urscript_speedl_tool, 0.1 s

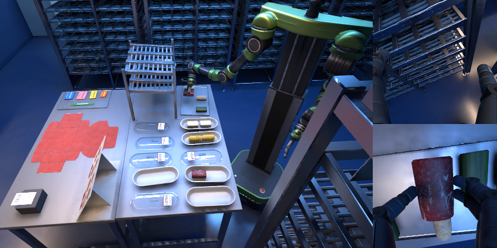R 23 1198 1648, -15 99 3, 6 -2 100, 51, tips 0 -34 145, 12 34 147, -12 34 147. L 645 1024 809, -6 50 -86, -90 35 26, 126, tips 0 75 145, 12 -74 147, -12 -74 147. Base. Camera 1289, 0 69 72, 100 0 0

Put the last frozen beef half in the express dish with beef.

speedl(in_tool([-0.052, -0.233, -0.027, 0.00, 0.00, 0.00]), a=5) # right
rq_move(183) # right
set_thumb([0.000, 0.000, 0.000]) # right
set_index([0.000, 0.000, 0.000]) # right
set_middle([0.000, 0.000, 0.000]) # right
speedl(in_tool([-0.002, -0.003, -0.002, 0.00, 0.00, 0.00]), a=5) # left
rq_move(0) # left
set_thumb([0.000, 0.000, 0.000]) # left
set_index([0.000, 0.000, 0.000]) # left
set_middle([0.000, 0.000, 0.000]) # left
set_base([0.000, 0.000, 0.00])
